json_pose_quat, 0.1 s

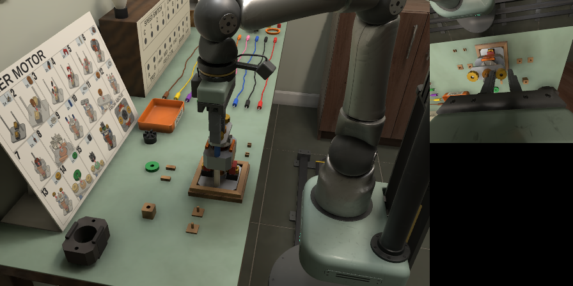R 340 231 156, 0 -1 -100, 2 100 -1, 28. Camera 210 873 597, 17 -80 -58, -98 -20 0
{"arm": {"position": [0.340, 0.231, 0.156], "rotation": [0.000, -0.011, -1.000, 0.003], "gripper": 0.028}}

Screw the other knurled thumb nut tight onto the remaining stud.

{"arm": {"position": [0.341, 0.230, 0.156], "rotation": [0.000, 0.203, -0.979, 0.003]}}
